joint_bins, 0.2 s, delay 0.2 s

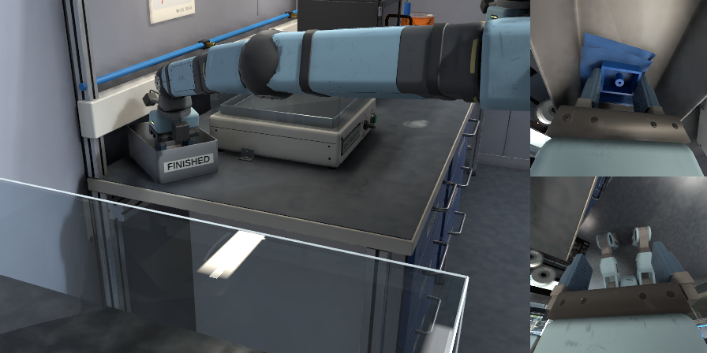R joints 90 20 -82 104 -88 98 -96, 510 -19 250, 0 0 -100, 0 -100 0, 94. L joints 82 38 -105 32 104 -65 1, 795 602 34, 16 3 -99, 14 -99 0, 49. Torso joints 296. Camera -410 851 499, 86 -33 -39, -36 -93 0

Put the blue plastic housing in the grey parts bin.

128 128 128 128 128 128 128 255 128 128 128 129 128 128 128 165 128
